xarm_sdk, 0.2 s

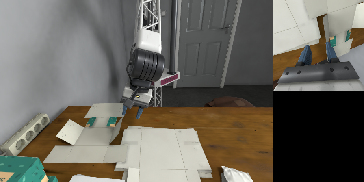R 771 655 105, 23 -23 -95, 68 -66 33, 44. Camera 1018 1031 403, -54 -73 -43, -78 62 -7
arm.set_servo_cartesian([771.3, 655.2, 105.0, 161.0, 0.0, 45.6])
arm.set_gripper_position(394)

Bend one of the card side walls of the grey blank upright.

arm.set_servo_cartesian([791.3, 649.9, 92.9, 159.9, 0.0, 47.6])
